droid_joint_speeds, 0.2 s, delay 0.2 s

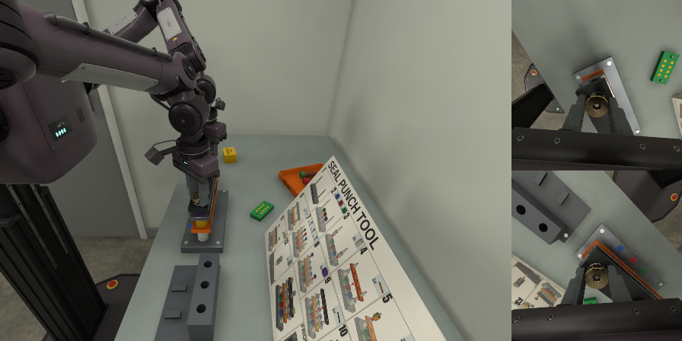R joints 124 25 -119 110 -67 24 -55, 442 -89 1014, 0 0 -100, -73 69 0, 31. L joints 129 23 -126 112 -60 27 55, 441 94 1014, 0 0 -100, 87 -49 0, 31. Torso joints 738. Base. Camera 551 -583 1401, 4 85 -53, 100 -3 3

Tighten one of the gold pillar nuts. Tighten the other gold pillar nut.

[-0.01, 0.01, 0.03, -0.01, -0.03, 0.00, 2.10, 1.00, 0.02, 0.00, -0.03, -0.01, 0.03, 0.06, -2.08, 1.00, -0.005, 0.000, 0.000, 0.00]
